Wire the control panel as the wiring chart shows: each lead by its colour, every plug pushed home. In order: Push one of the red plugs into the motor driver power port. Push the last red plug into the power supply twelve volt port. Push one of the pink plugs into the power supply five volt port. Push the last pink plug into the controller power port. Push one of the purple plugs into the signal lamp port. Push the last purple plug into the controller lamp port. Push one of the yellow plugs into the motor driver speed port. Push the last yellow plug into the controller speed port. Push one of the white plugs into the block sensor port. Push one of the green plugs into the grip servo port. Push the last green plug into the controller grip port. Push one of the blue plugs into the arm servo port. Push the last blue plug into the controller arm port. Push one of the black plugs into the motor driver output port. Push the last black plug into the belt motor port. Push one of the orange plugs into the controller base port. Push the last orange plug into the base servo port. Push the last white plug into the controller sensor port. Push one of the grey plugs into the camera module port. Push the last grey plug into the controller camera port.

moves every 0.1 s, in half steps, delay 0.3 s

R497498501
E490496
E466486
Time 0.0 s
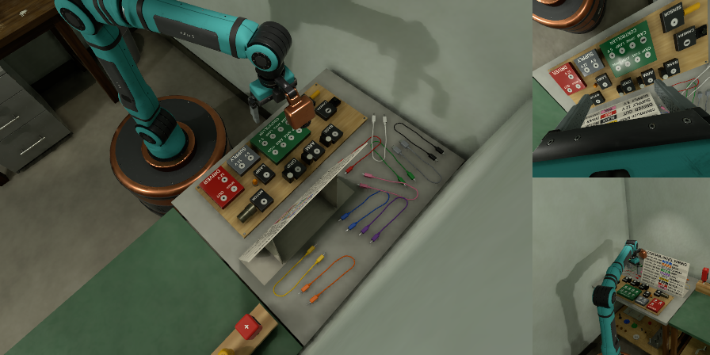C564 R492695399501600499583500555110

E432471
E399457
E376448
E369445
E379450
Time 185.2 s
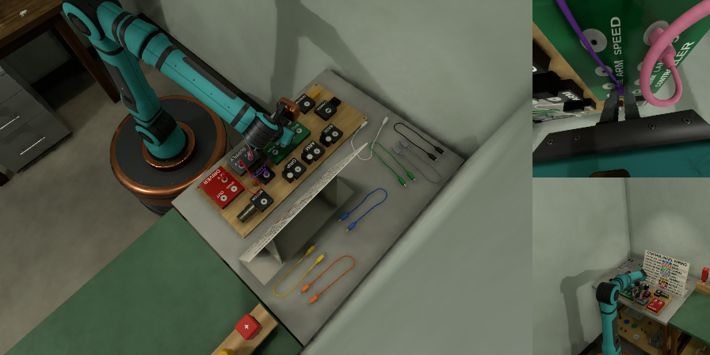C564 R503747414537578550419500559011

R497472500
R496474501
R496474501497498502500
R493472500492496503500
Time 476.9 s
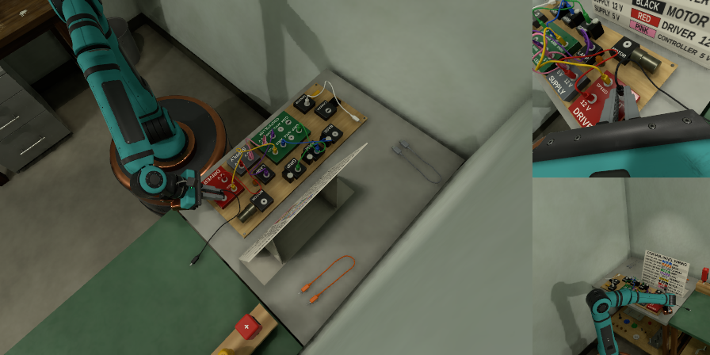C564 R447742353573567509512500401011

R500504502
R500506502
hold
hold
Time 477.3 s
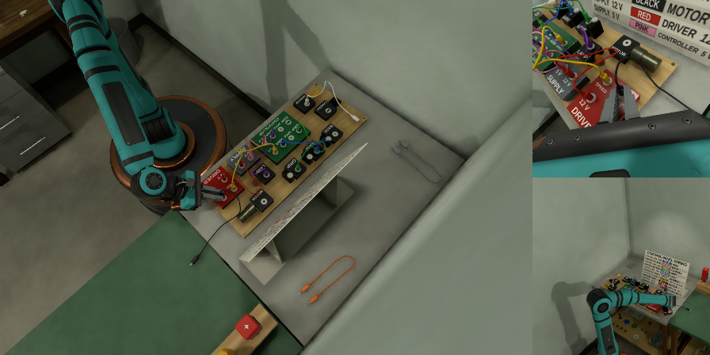C564 R447743353574567509512500401011

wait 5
R502502502
R502504502
R502506502
R500508502
R502508502
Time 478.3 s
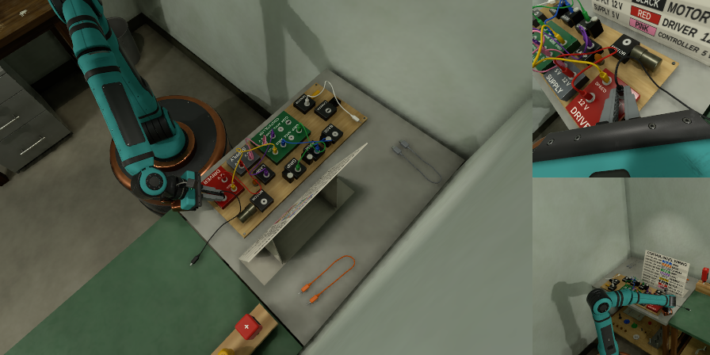C564 R447744353574567509512500401011

R502508502
R502510502
R502512500
R502510500
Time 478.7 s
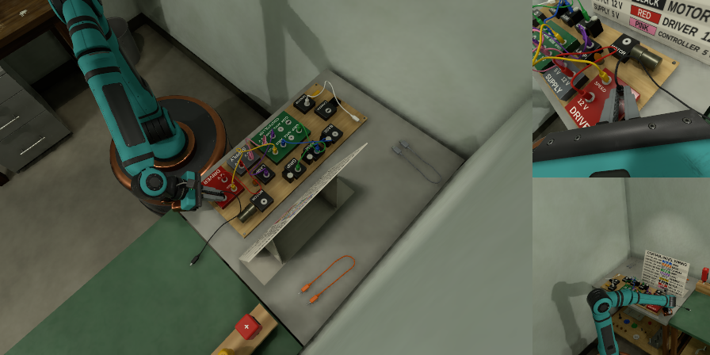C564 R447745353574566509512500401011

R502508500
R502508500
hold
hold
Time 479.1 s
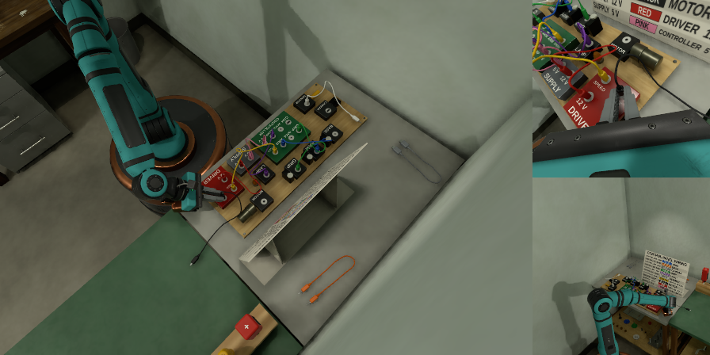C564 R447746353574566509512500401011

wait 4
R502506502
R502502502
R500500502
R500498502
hold
hold
hold
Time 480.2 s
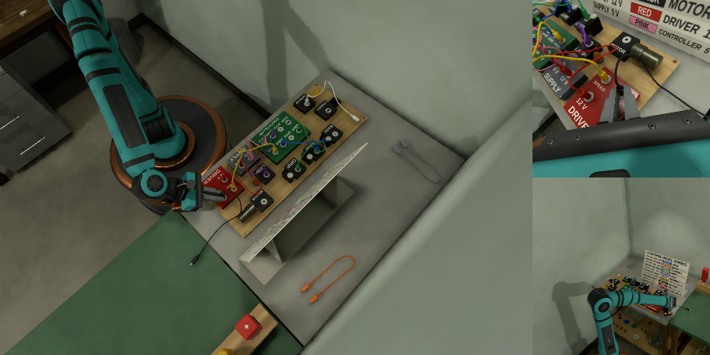C564 R447746353574567509512500401011

hold
hold
hold
hold
hold
R500496502
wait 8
R500498502500500500515
R500498502500500500511
hold
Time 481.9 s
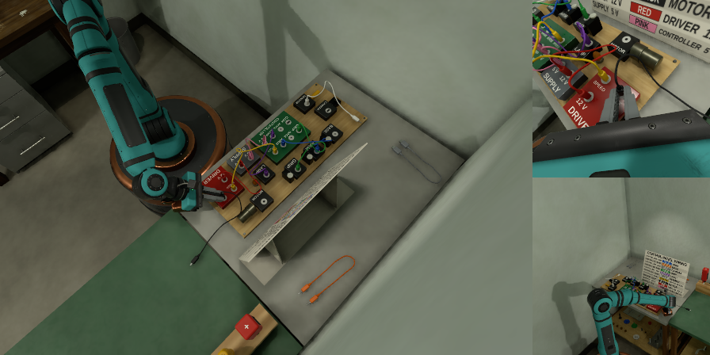C564 R447746353574567509512500401011

hold
hold
hold
R496494502
R494486501
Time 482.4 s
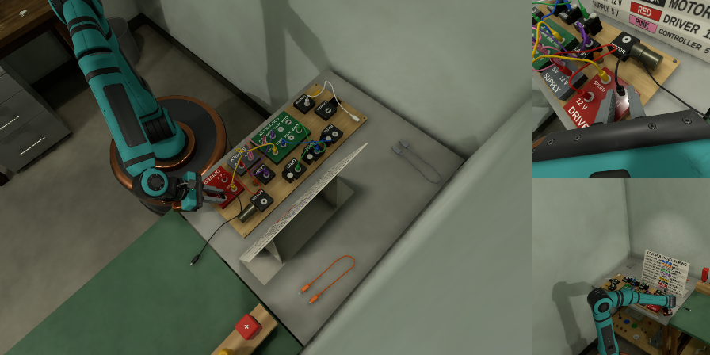C564 R447746353574567509512500401022

R488476501
R486468498
R482462498
R480458498
R480456500
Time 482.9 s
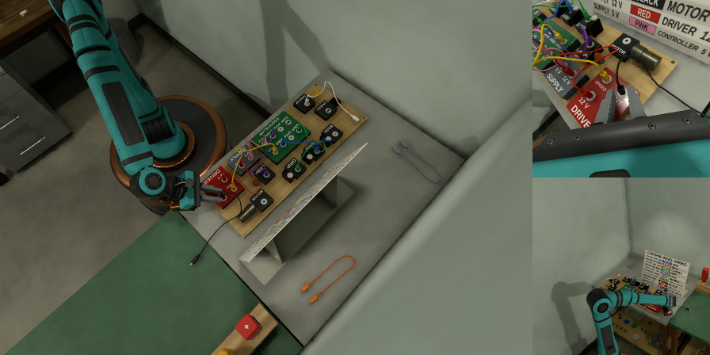C564 R446743353574567509512500401022

R482458500
R486468500
R490478501
R494488501
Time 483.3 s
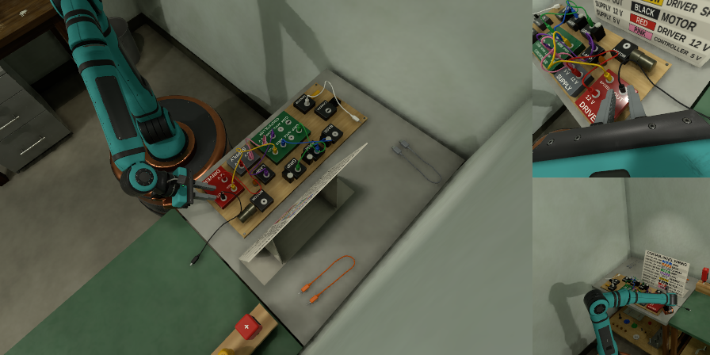C564 R443736352574567508512500401022

hold
hold
hold
R498498502
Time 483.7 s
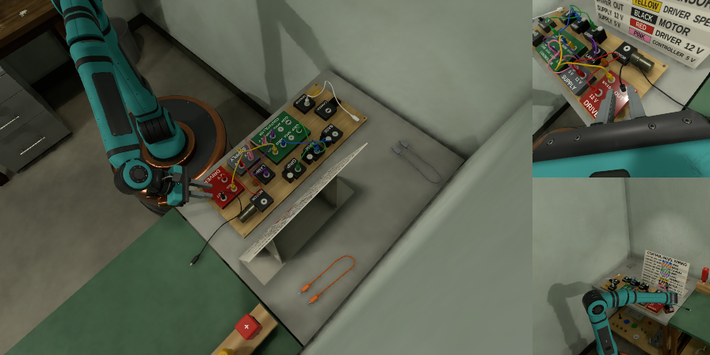C564 R441732352574567509512500401022

R498496500
R496494498
R495492495
R493490493498496502500
R491488493494492501500
R489488491487488504500
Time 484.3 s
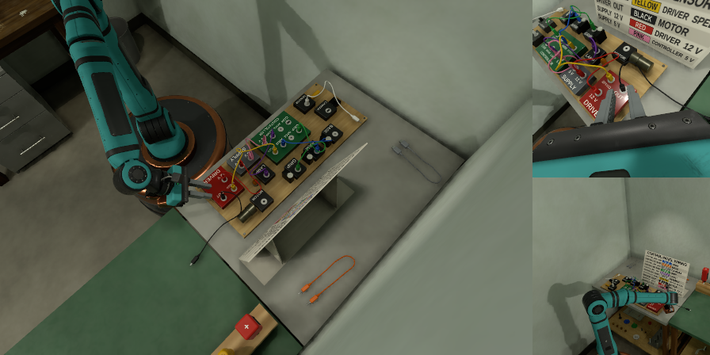C564 R440732352574567509512500401022

R487488490483484506500
R488488488478478509500
R488490488476472510500
R488490489473468510500
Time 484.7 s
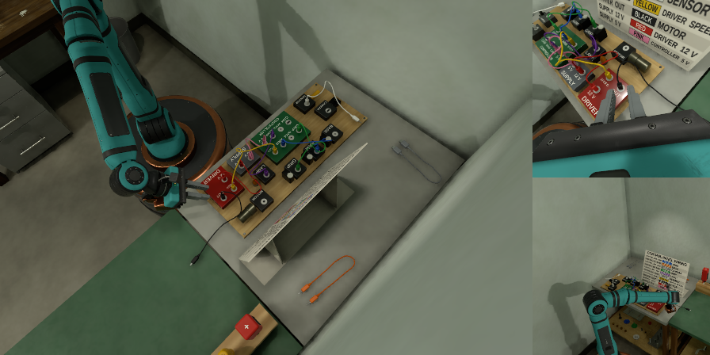C564 R439730350572569509517495402022

R486490490474468509500
R486490491473468510500
R487490490474468511500
R487490489472466511500
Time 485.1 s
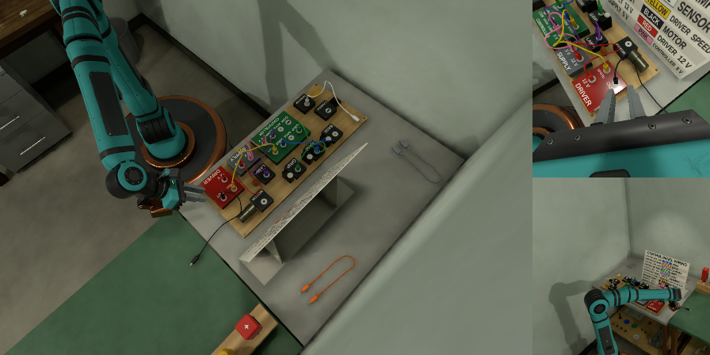C564 R437729348566574510535482408022

R486488488474466510500
R486488489475466510500
R486488489477464510500
R488488490477464509500
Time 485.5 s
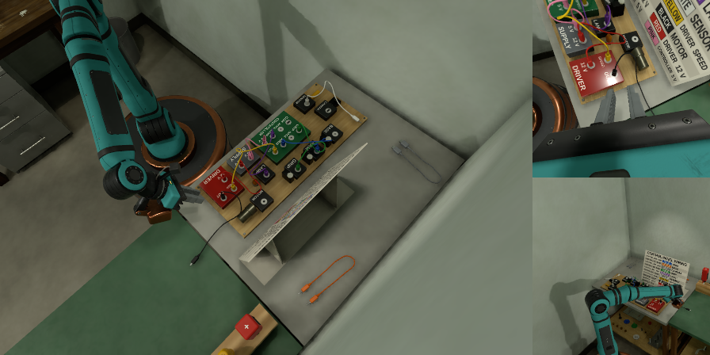C564 R434727346559580510554470421022

R489490489477464509500
R488490489477464510500
R488490487478464511500
R487492484479464511500
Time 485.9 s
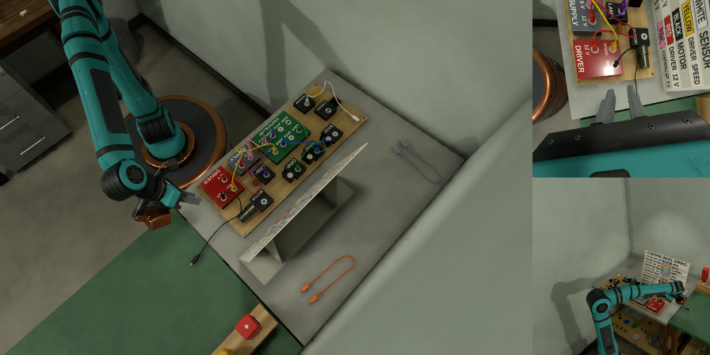C564 R432725343551585510572464441022

R489496483481464511504
R490498483480462509500
R491498482480462510497
R490498480480462510500
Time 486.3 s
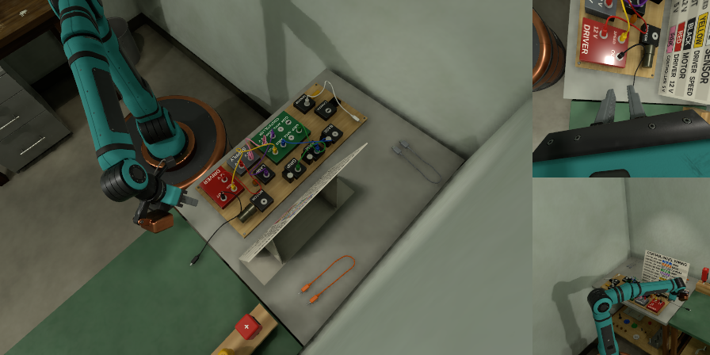C564 R430724341544589509584462461022

R492500479482462510500
R491502479481462511500
R491502479483462511500
R490500478482462512500
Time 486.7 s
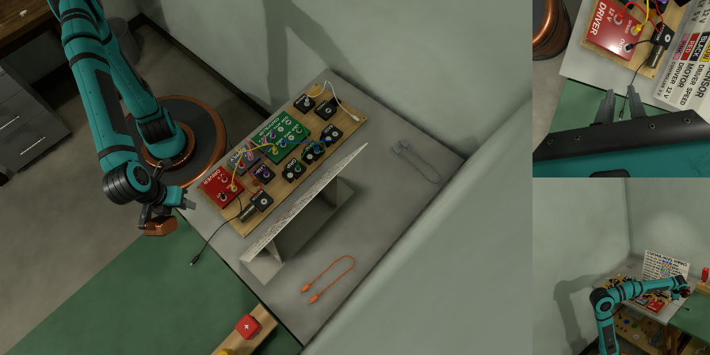C564 R428724337535593507593465491023

R490500477483462511500
R491500478484460512500
R493500478485460511500
R492498479486460513500
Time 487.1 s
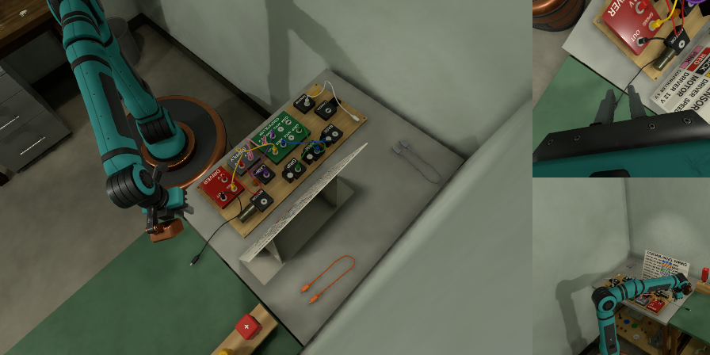C564 R427725333528596505595471514023

R491498478487460512500
R490498478488460512500
R491500479487460511500
R490500478487460513500
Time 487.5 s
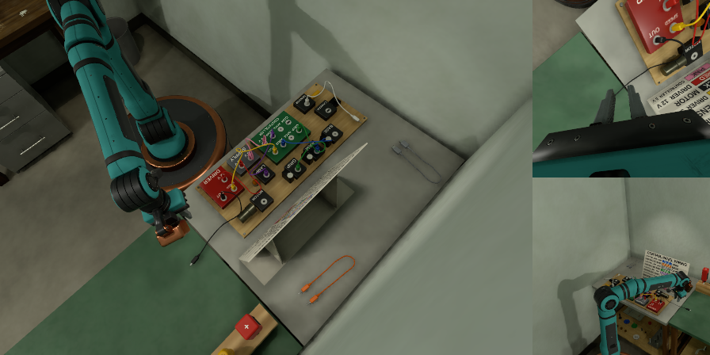C564 R425725328519598502588482543023

R491500479488460513500
R492500478489460514500
R492500479491462513500
R495498489494474508500
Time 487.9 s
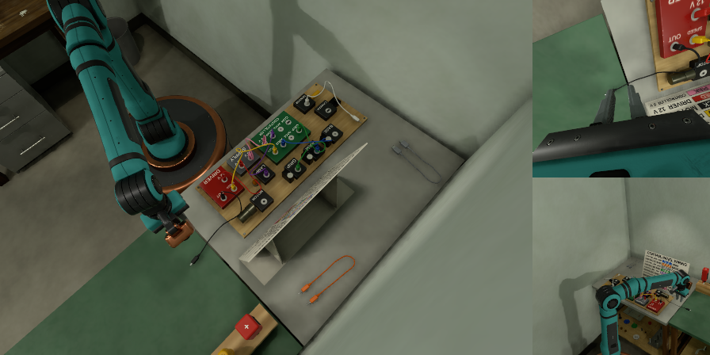C564 R423726324512599498575493566023

R496496495
R498496501
hold
hold
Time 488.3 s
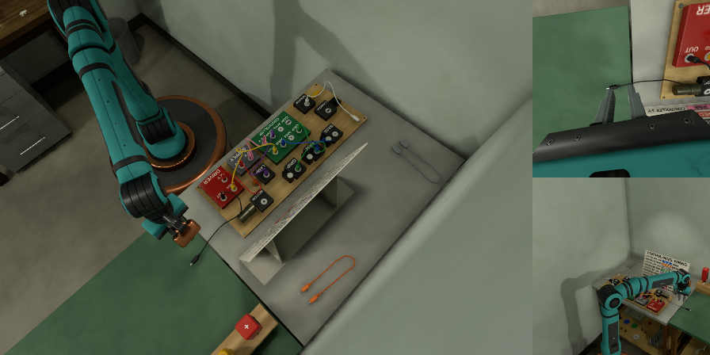C564 R422726321505600495560501580023

R498498494496486505500
R495500486493472510500
R494502482491462514500
R495504482491460515500
R499506482493460516500
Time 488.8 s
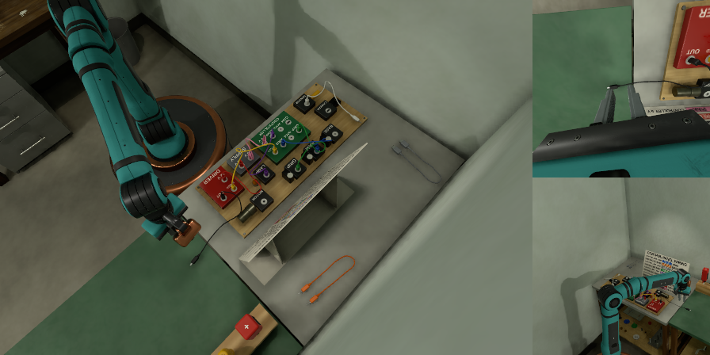C564 R422726320504600494556503583023

R501508484492460515500
R503512486493460516500
R505512490495460516500
R505512488494460516500
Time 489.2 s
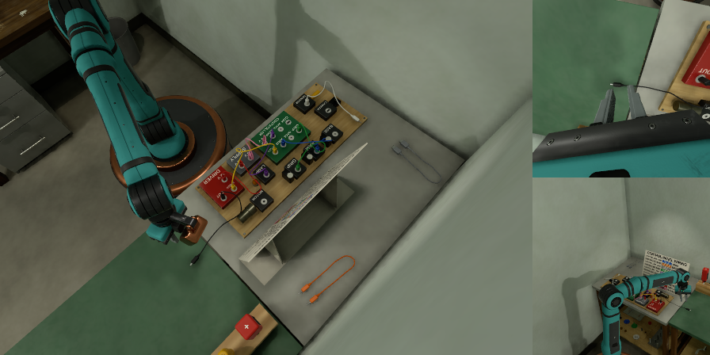C564 R421727316497599489533512594023

R506512487495460517500
R505510487494460517500
R506512490497460518500
R506512490495460518500
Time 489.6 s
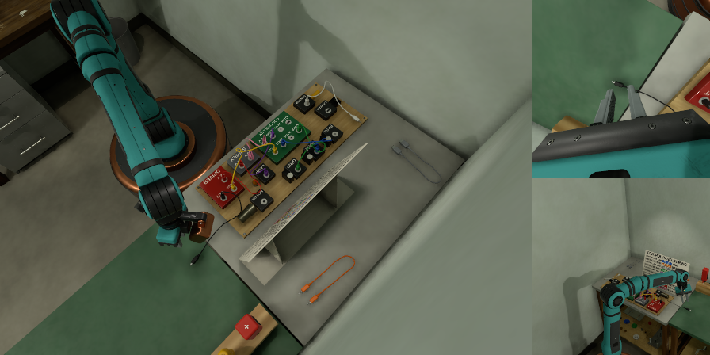C564 R422730313490598483507518598023

R505512488496460520500
R506512487496460520500
R505512487497462520500
R506512487498462520500
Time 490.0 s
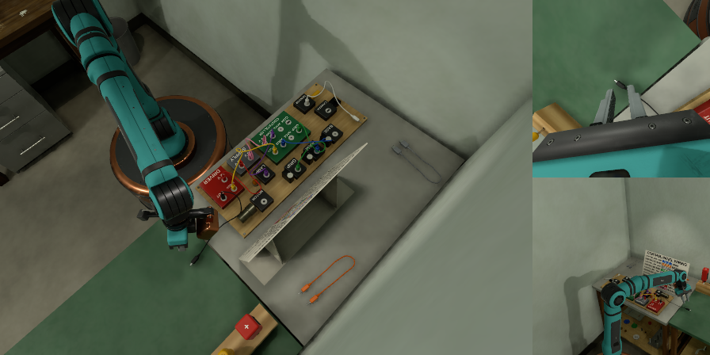C564 R423732311484596477479519596023

R505512489498462521500
R505510489499462520500
R504510489498462520500
R504510491498462521500
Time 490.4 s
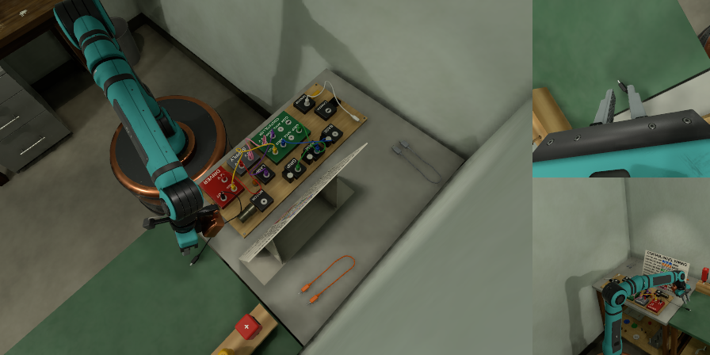C564 R424735309479594472457517589023

R503510492499464522500
R502508494500466521500
R501508496499470518500
R500508497499476514500
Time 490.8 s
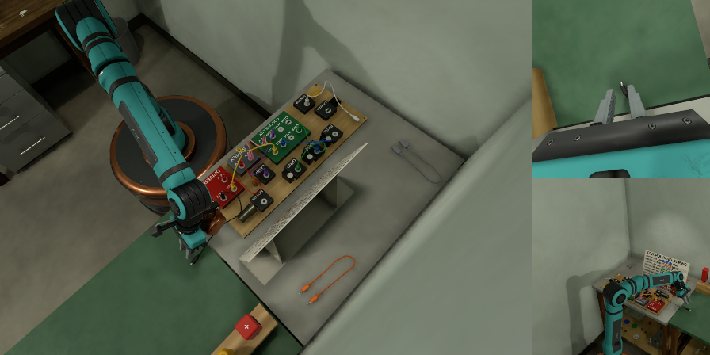C564 R425737306475590466435511575023

R502508499499484511500
R502508499
R502508499500496503500
R500508500
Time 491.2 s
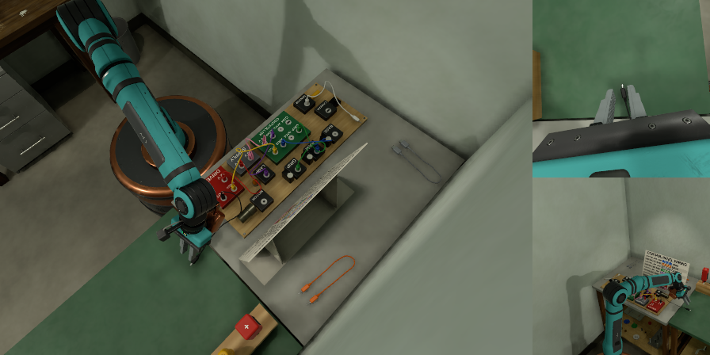C564 R426739305471587460420501560023

R500508500
R500508500
R502508499
R502508499
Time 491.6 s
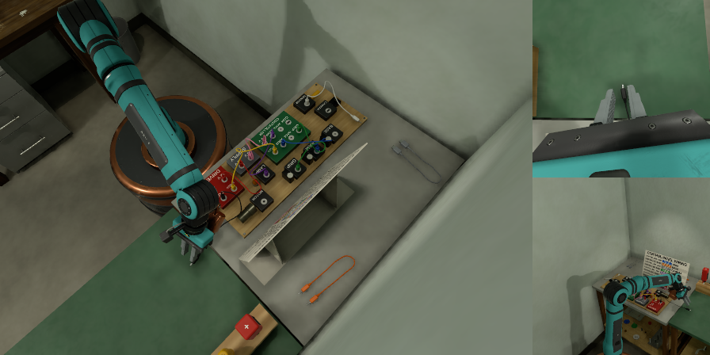C564 R426741305470586459418500558023

R502508499
R502506499
R500504500
R501502502
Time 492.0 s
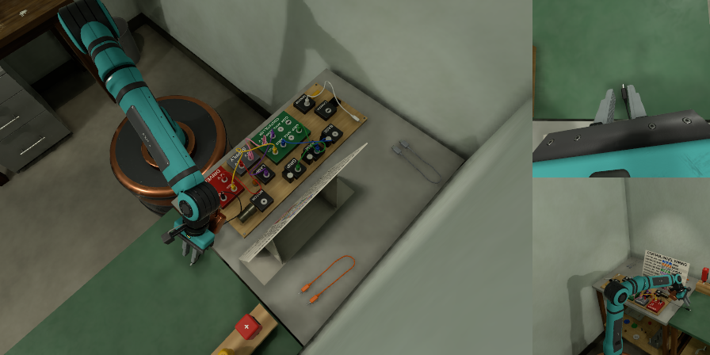C564 R426743304470586459418500558023

R500502503
hold
R498498501
hold
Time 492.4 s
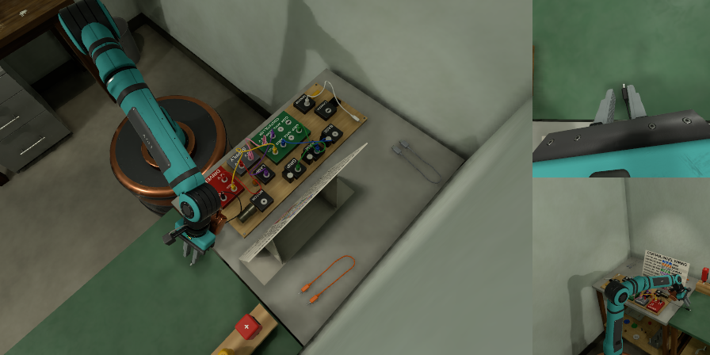C564 R427744304471586459418500558023

hold
R500504503
R501512504
R500524507500502500500
R500534507500504500500
R500538507
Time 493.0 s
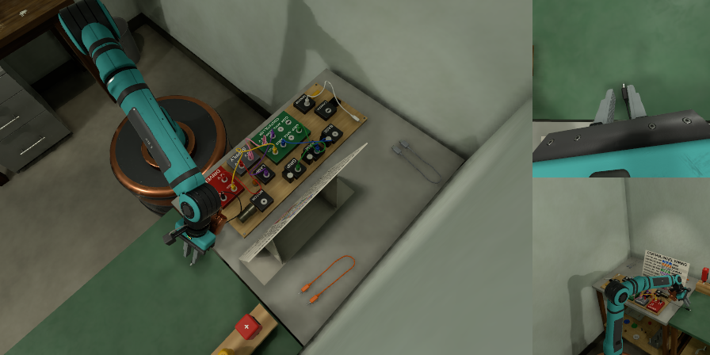C564 R427745304471586459418500558023

R499534506500504500500
R498526504
R498520501
R497514500
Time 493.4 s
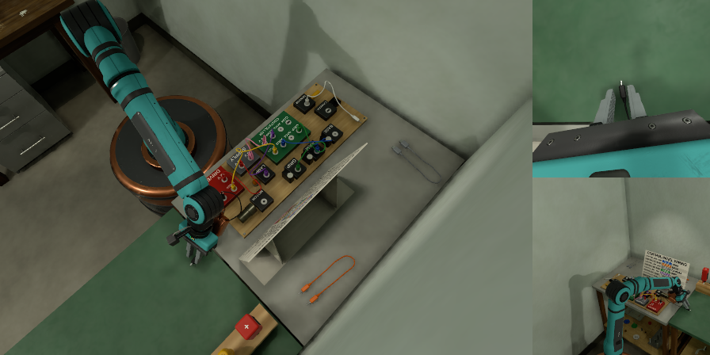C564 R427751305470586459419500559023

R497508500
hold
hold
R500498500500500500477
